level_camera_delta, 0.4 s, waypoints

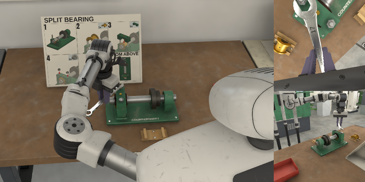R -95 892 910, 1 100 0, 83 0 -56, 17. Camera 1908, 2 68 73, 100 -3 0

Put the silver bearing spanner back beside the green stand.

R560500450500554500483
